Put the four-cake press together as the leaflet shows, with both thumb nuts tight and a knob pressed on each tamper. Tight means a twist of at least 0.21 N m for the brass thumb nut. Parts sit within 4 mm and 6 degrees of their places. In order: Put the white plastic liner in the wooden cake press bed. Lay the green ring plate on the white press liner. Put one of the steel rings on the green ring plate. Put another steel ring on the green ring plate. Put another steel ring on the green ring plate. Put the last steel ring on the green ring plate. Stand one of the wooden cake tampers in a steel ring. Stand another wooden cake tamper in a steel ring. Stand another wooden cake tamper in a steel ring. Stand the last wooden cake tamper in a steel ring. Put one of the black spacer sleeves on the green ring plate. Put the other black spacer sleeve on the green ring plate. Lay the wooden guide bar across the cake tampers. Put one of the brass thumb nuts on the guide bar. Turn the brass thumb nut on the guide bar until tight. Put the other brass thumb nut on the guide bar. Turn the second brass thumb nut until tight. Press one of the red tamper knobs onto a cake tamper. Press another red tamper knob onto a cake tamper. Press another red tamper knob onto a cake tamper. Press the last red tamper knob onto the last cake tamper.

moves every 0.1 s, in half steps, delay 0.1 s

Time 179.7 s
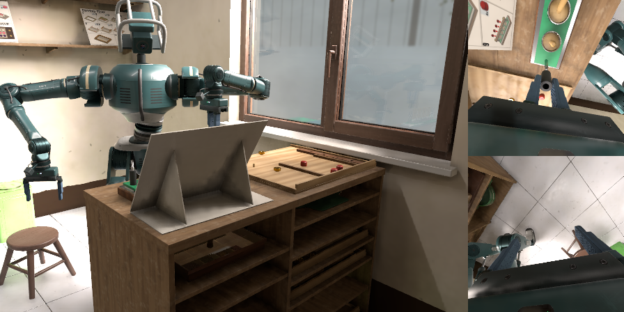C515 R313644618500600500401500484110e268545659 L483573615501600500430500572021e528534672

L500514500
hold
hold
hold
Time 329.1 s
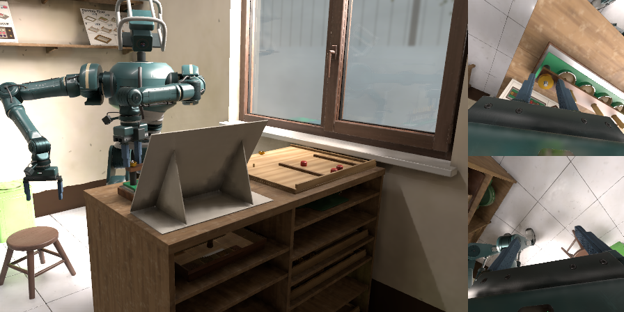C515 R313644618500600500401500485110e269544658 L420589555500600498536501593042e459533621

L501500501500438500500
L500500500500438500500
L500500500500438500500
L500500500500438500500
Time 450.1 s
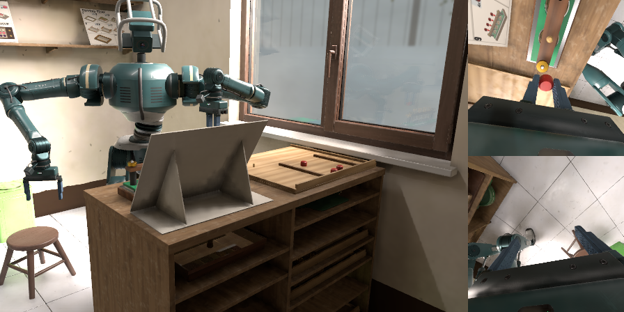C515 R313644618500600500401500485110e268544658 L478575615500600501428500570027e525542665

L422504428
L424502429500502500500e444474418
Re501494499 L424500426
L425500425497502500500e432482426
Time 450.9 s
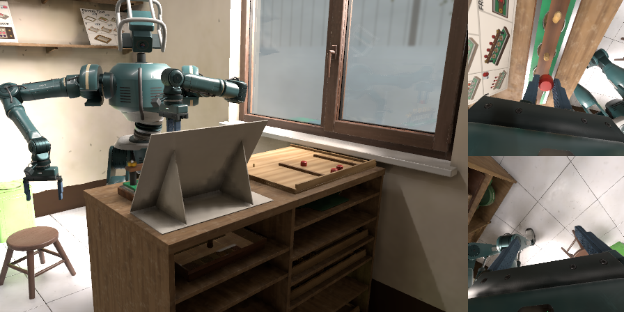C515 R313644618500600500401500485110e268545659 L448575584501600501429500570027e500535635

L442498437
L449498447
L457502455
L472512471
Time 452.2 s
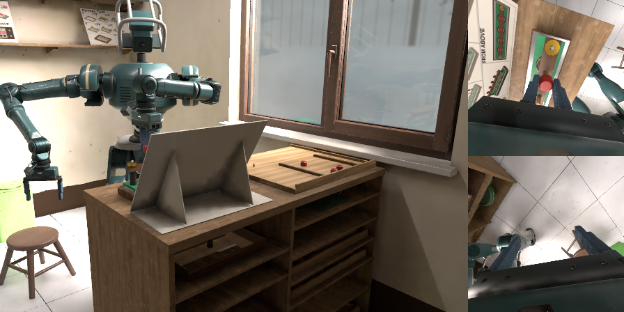C515 R313644618500600500401500485110e268545659 L431580566500600500430500572027e477535624

L503506500
L501508499
L501510499
L500512500
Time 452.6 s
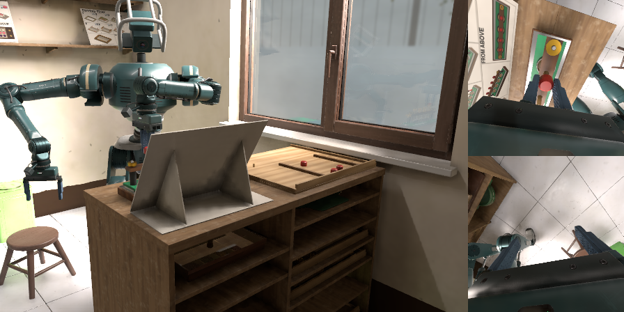C515 R313644618500600500401500485110e268545659 L431581566500600500430500572027e478535624

L501512501
L501512501
L500512500
L499510501
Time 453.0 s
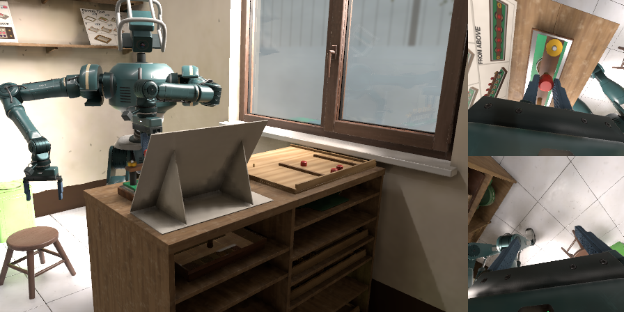C515 R313644618500600500401500485110e268545659 L431584566500600500430500572027e478537624

L499508501
L500506500
hold
L500500500
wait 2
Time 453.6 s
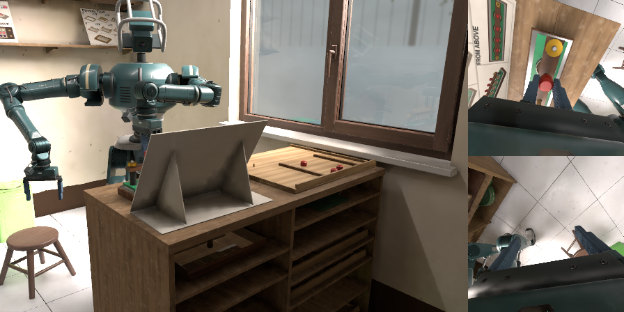C515 R313644618500600500401500485110e268545659 L431585566500600500430500572027e478537624

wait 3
L500502500
L500508500
L500514500
L500518500
L500520500
hold
L500522500
hold
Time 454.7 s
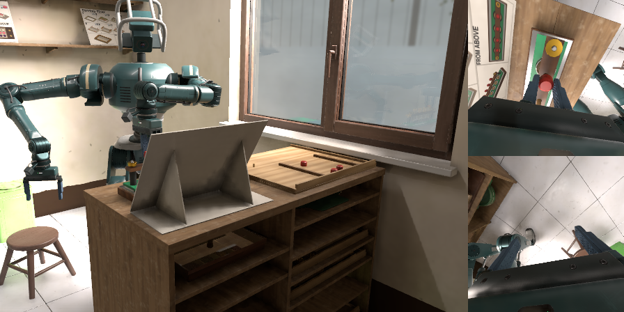C515 R313644618500600500401500485110e268545658 L431585566500600499430501572027e478537624

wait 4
L499508499
L500512500
L500508500
L499504501
L499502501
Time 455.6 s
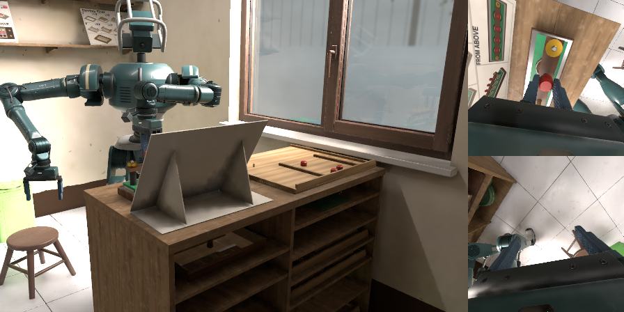C515 R313644618500600500401500485110e268545659 L431585566500600500430500572027e478537624

L497500500
hold
L500500500
L500500500
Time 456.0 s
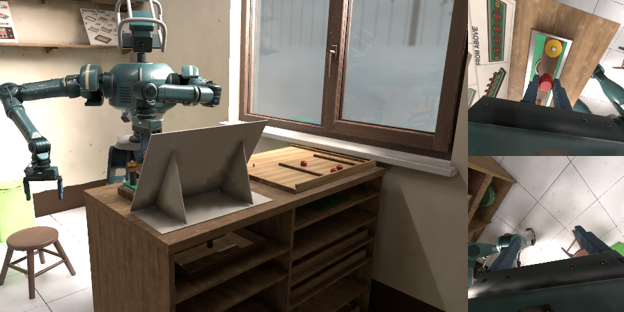C515 R313644618500600500401500485110e268545659 L431585566500600500430500572027e478537624

hold
hold
L500496500
L500494500
L500494500
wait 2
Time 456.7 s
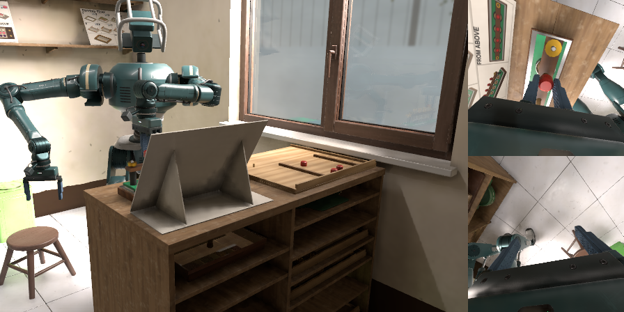C515 R313644618500600500401500485110e268545659 L431584566500600500430500572027e478536624

hold
L500504500
L501508499500500500517
hold
L500502500
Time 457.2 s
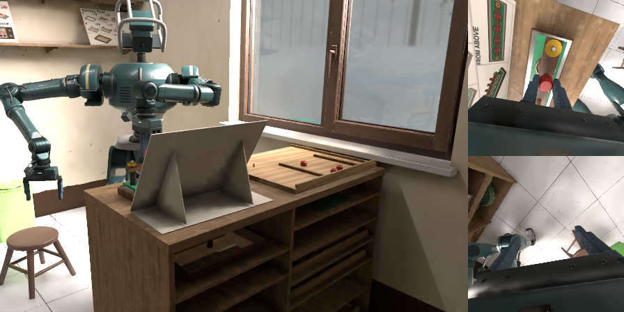C515 R313644618500600500401500485110e268545659 L431584566500600500430500572030e478537624

hold
hold
hold
L500486500
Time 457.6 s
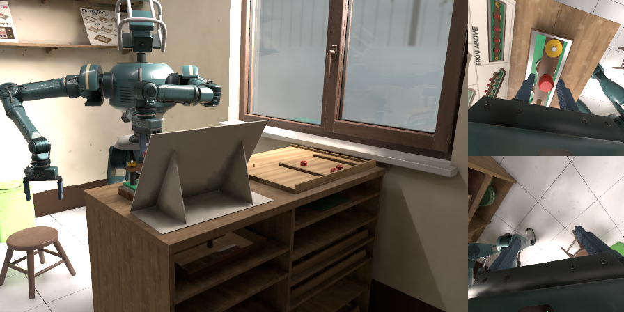C515 R313644618500600500401500485110e268545659 L431585566500600500430500572044e478537624

L500470500
L503454503500500500504
L513450510
L535462525500498500500
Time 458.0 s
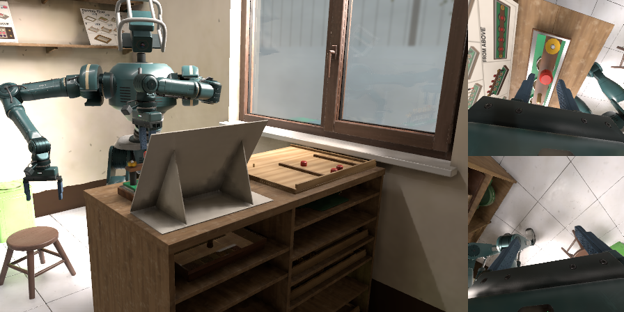C515 R313644618500600500401500485110e268545659 L432576567500600500430500572048e479533624

L559484541500496500497
L574496551500496500500
L581502555500496500500
L582504557503496500500
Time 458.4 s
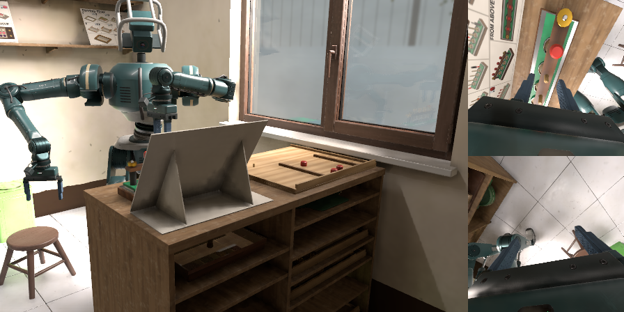C515 R313644618500600500401500485110e268545659 L446574577500600499428501570045e496533632

L584506558503496500500
L582504560500496500500
L584502561500496500500
L585500560503496500500
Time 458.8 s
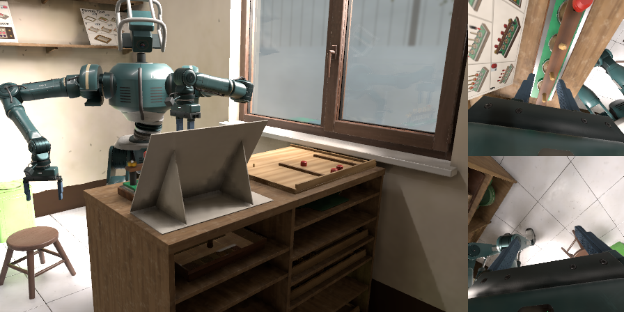C515 R313644618500600500401500485110e268545659 L464575590500600499426501567045e513535646

L584502558503496500500
L582500557501496499500
L581500555501496499500
L578500558500496500500
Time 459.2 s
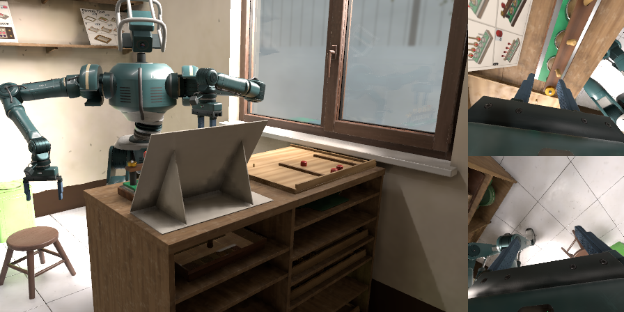C515 R313644618500600500401500485110e268545659 L480575601500600500424501565045e522536658

L578502561500496500500
L579506562
L579508560503496500500
L582512554501494501500
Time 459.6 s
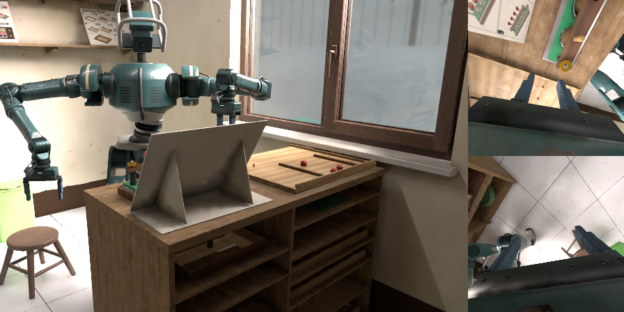C515 R313644618500600500401500485110e268545659 L497576615500600499423501564045e530536678

L585518548500494500500
L590522544501494499500
L591524543501494499500
L591524543500492500500
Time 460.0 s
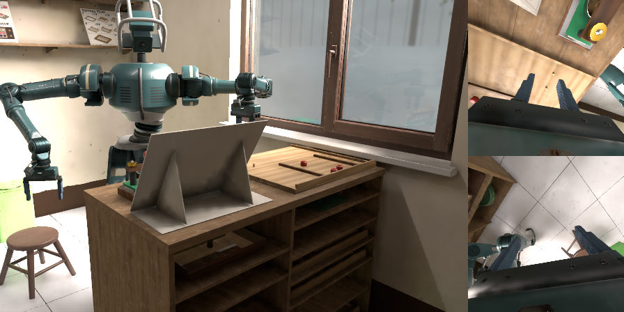C515 R313644618500600500401500485110e268545659 L518580626500600500420500559045e533535699

L590524544500492500500
L590524544500492500500
L590524544500494500500
L590524547500494497500
